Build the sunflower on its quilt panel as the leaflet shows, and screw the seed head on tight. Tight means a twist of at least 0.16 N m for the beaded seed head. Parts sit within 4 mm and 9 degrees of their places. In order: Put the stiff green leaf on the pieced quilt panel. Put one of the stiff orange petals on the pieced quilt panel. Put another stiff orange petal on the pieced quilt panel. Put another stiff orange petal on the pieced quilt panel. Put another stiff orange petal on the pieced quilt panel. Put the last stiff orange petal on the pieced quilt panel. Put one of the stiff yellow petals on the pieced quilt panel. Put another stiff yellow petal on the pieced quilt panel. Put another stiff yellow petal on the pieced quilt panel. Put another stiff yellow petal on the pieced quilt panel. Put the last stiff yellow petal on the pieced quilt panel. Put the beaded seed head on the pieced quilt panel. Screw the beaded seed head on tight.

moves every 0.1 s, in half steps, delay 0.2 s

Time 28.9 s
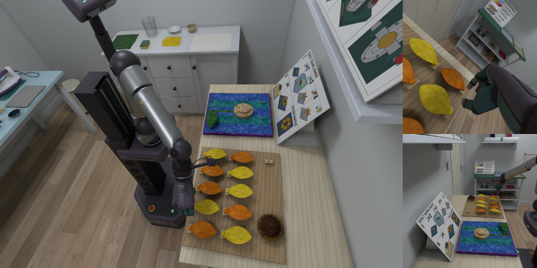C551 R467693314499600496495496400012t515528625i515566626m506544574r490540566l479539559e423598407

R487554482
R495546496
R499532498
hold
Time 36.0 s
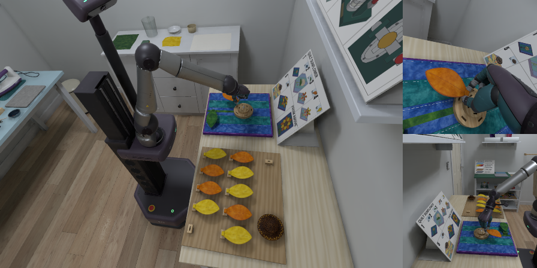C551 R527701462497600508570496571004t515533624i516559626m507545563r490542556l478542550e439602423

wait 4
R498498497
hold
hold
hold
R496500498
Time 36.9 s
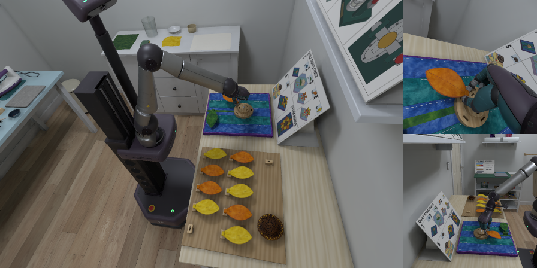C551 R527703462497600508570496571004t515533624i516559626m507545563r490542556l478542550e441602423

R497504499501500502500
R497508499501502502500
R497510499
R497510499
R497512499
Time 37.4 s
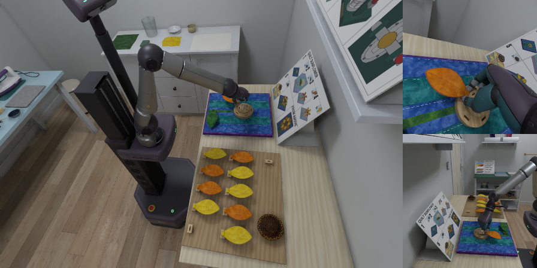C551 R527704462497600509571496571004t515533624i516559626m507545563r490542556l478542550e441602423

R497512499
R497514499
R497512499
R497512499
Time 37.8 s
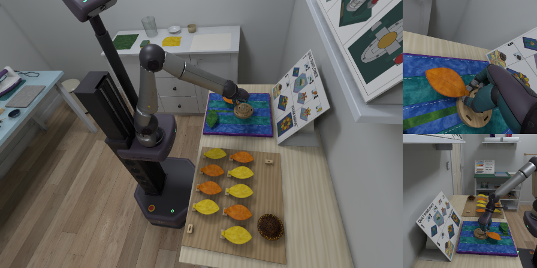C551 R527706462496600509571496570004t515533624i516559626m507545563r490542556l478542550e442603423

R497512499
R496512498
hold
hold
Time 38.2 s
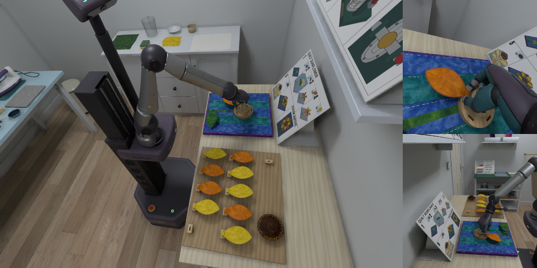C551 R527708462497600509571496570004t515533624i516559626m507545563r490542556l478542550e444603423

R499498498
hold
hold
hold
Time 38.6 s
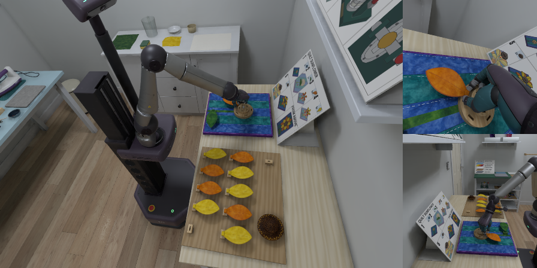C551 R527708462496600509571496570004t515534624i516559626m507545563r490542556l478542550e444603423

hold
Rt500507498i501492498
Rt500501500i500500501
Rt500498500i500502500
Rt500496500i500503499
Rt500496500i499503499
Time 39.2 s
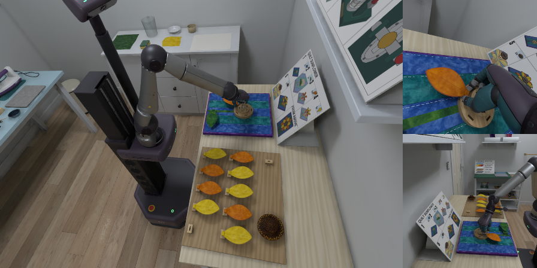C551 R527708462496600509571496570005t515533624i515560627m507545563r490542556l478542550e444603423

hold
Rt500497500i500502500
Rt500497500
R497496499
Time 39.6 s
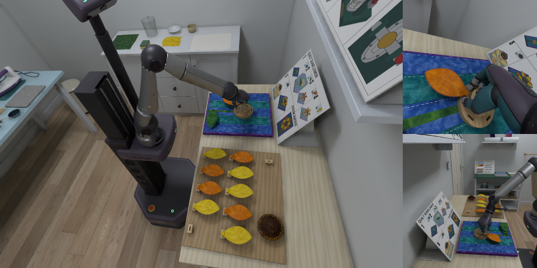C551 R527708462497600509571496570010t515530624i515564626m507545563r490542556l478542550e444603423

R497490499
R497472499t500501500m500500502r500499502l500499501
R498448501m500501504r500497503l501497503
R497432490500498500500m500499505r500499506l500499504
R495428475499494498500t500501500m500498507r500499504l501498504
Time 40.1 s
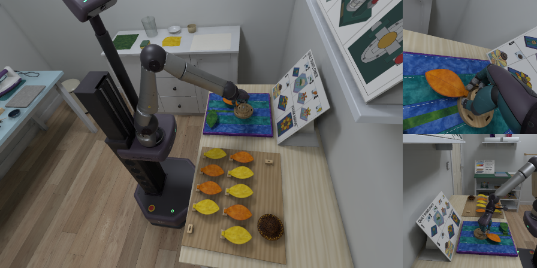C551 R527707462496600509571496570012t515528624i515565626m507545563r490542556l478542551e443603423

R490440441499488498500t500499500i500501500l501499505
R482462400499480498500m500499505r500501504
R476480364498474497500l500501503
R468492346498470497500r500501503l500500502
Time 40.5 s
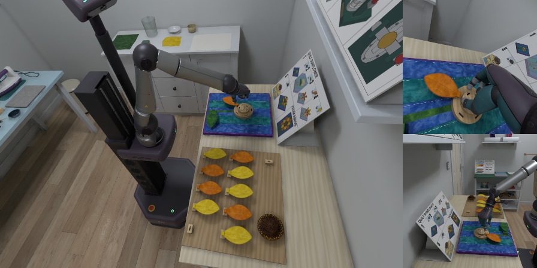C551 R526696459497600508569496572011t515529624i515565626m507543571r490540561l479539556e437601422

R464494336498466497500r500500502
R465496329498464497500r500499501
R465494325498464497500
R463494326497464495500e536514461
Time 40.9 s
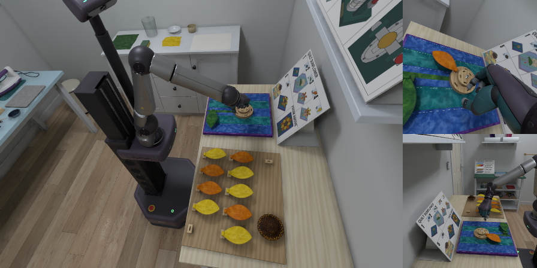C551 R522694435498600507556496583012t515528624i515566626m507543574r490541565l478539559e435600416

R461498327498466497500
R463502330500466496500
R467514349498470497500
R474528377498474497500
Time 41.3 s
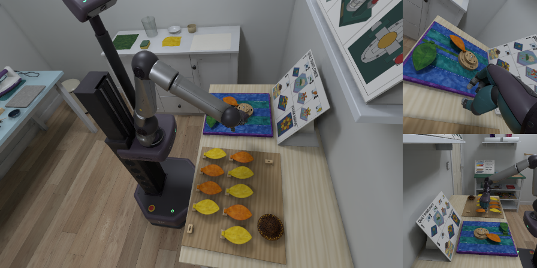C551 R516693406500600505538495592012t515528624i515566626m507543574r490540566l478539560e439602409

R480542417499482498500
R489552453
R495550480
R499538494
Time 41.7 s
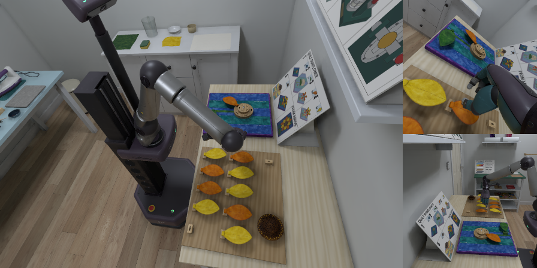C551 R512697384501600505523495597012t515528624i515566626m507543574r490540566l478539560e447606401

R500522500
R500510500
hold
hold
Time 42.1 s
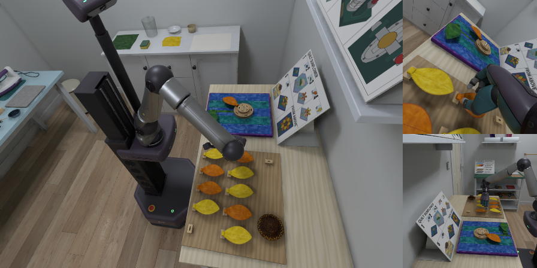C551 R512704381501600505522495598012t515528624i515566626m507543574r490540566l478539560e451609398

hold
R496512500500496500500
R493526499497494499500
R495536498
R497534499
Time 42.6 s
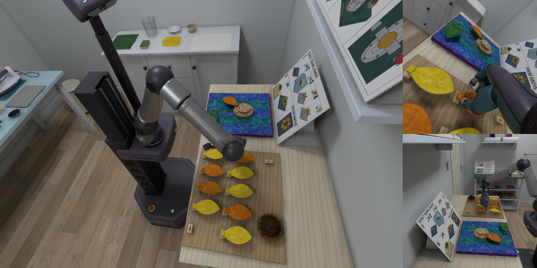C551 R512705381501600505521495598012t515528624i515566626m507543574r490540566l478539560e451609398

R497528499500498500500
R497520499
hold
hold
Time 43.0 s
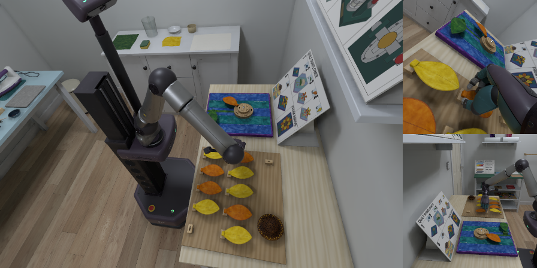C551 R511711381501600504519496598012t515528624i515566626m507543574r490540566l478539560e453610396

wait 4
R498500501
hold
hold
R498498501t500505500i500494500
hold
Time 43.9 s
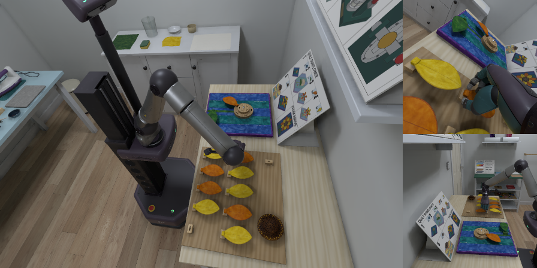C551 R511712381501600504518496598012t515528624i515566626m507543574r490540566l478539560e454611396

R498498501i500493499
Rt500504500i501493500e506502506
Rt500502499i500497499
Rt500506498i501493498m500500499r500500499l501501499
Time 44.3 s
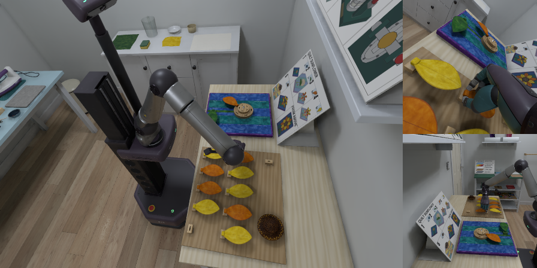C551 R511712381501600504518496598005t515531624i515560626m507543574r490540566l478539560e454611396

Rt501511497i502490496m500500497r500500497l501500497
Rl501500497
R498496501t501511497i502489497m500500497r500500497l501500497
R498492501t501511497m500500497r500500497l501500497
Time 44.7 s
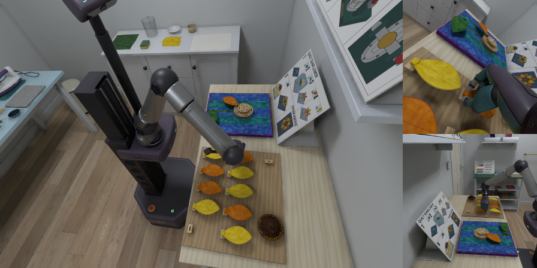C551 R511712381501600504518496598004t515532624i516559626m507543572r490540564l479539558e454611397

R498476501m500500497
R497452499m500500497r500500497l500500498
R499432503500502500500
R501418511500506500500t501507498i501494497m500500497r500501497l500501498
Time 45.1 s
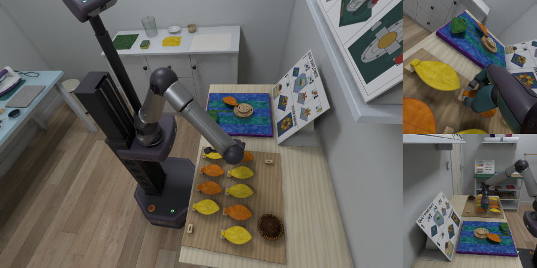C551 R511710381501600504518496598004t515532624i516559626m507543568r490540560l479539554e454611397

R512420533499518498500
R523432565499536498500i500494498m500501498r500502499l500501499
R534452600500556496500l500501500
R544472629500572496500
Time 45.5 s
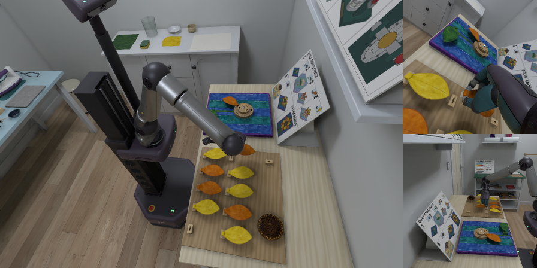C551 R513697384502600503524496597004t515532624i516559625m507544565r490541558l479540552e448607400

R552486648497582495500t501507498i501491497
R558494655497586495500t501509498i502490497r499501499l500501499
R558496651497582495500t501510497i502488496m500500499
R554498635497574495500t501512497i502488496
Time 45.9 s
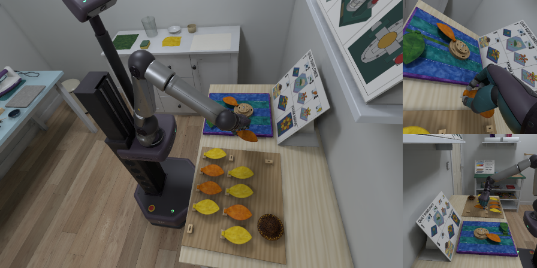C551 R521693405504600501561497579004t515533624i516559626m507544564r490542558l478541552e436601410

R548498617497568495500t502514496i502486495m500501499r500501499
R542498607497562495500
R539498602497556495500
R537500597497550495500
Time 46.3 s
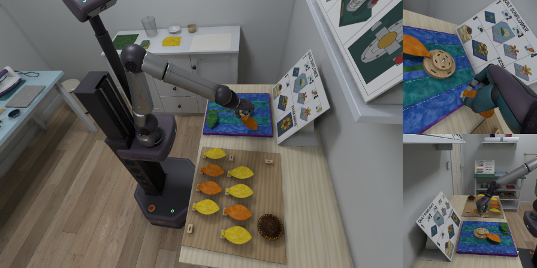C551 R530693427505600497588498547004t515533624i516559625m507545563r490543556l478542551e428598418

R530510577497538495500
R519524554498528497500e519512565
R509542527t501510497i502490497
R501550511t501506498i501494498
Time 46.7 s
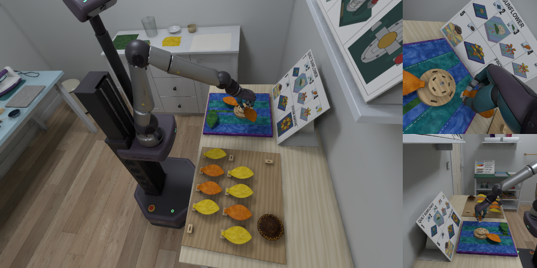C551 R536694442505600493598496522004t515533624i516559625m507545563r490543556l478542551e430599427

R497544499m500499501r500499500
R496532498r500499501l501499501
R497516499m500499501
hold
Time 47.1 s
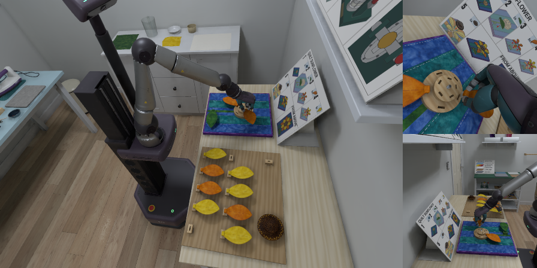C551 R536702444505600493598496517005t515532624i516559625m507545564r490543556l478542551e434601433

hold
hold
hold
R497502495497502499500
R496506493
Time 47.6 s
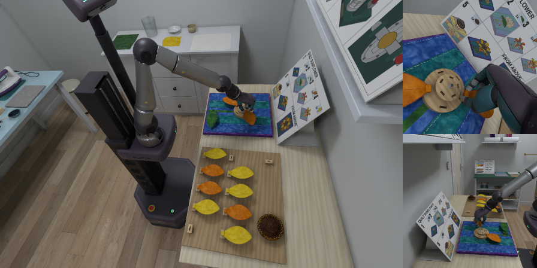C551 R536703445505600493598496517004t515532624i516559625m507544564r490542557l479541552e435602434

R496510493496502498500
R497510495497502499500
R498510497
R499512498
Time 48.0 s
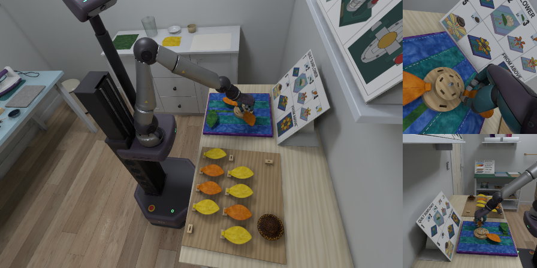C551 R536704444506599491599496516004t515532624i516559625m507544564r490542557l479541552e435602435

R499512498
R497514499
R497512499
R497512499
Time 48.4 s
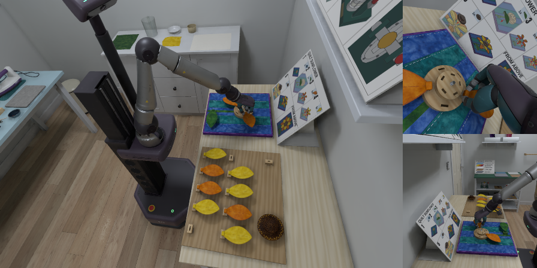C551 R536707444505599491599496516004t515532624i516559625m507544564r490542557l479541552e436602436

R499512498
R498510497
Ri501492498m499500501
R499498498t500508498i501491497
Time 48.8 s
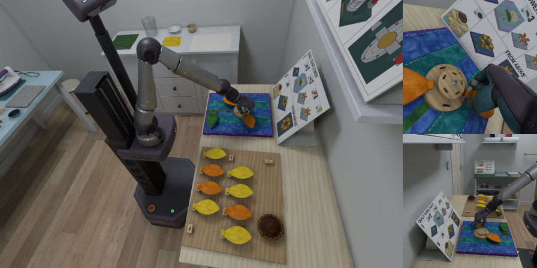C551 R536708444506599491599496516004t515532624i516559625m507544564r490542557l479541552e437603436

Rm500501500
Rm500501499
Rl500501499
hold
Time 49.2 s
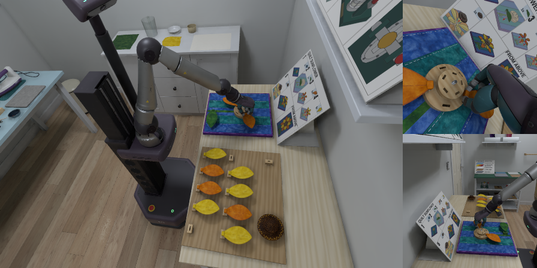C551 R536708444505599491599496516004t515532624i516559625m506545565r490542557l479541552e438603436

Rt500506499i501494499r500500499
Rt500502500i500498500r500500499l500499501
Rt500499500i500501500r500500501
R497500499t500496500i500503499r500500501
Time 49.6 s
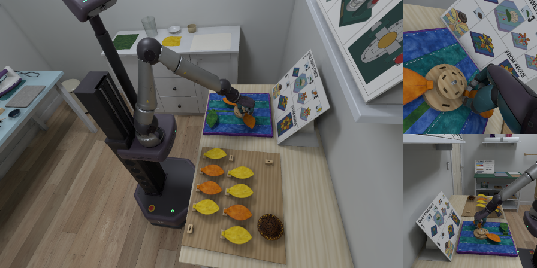C551 R536708444505599491599496516005t515532624i516559626m506545564r490542557l478542551e438603436

Ri500502499
hold
R497498499
R497492499
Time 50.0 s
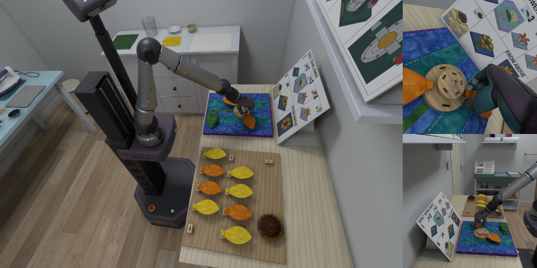C551 R536708444505599491599496516009t515530624i516562625m506545564r490542558l478541552e437603436

R496482498
R498460497t501500500i499502500m500500502r500499501l501500501
R496440493t500501500m500499505r500500503l500500503
R488428479502494499500m500500504r500500504
R475430464503484501500t500499500i500502500m500499506r500500504l500500503
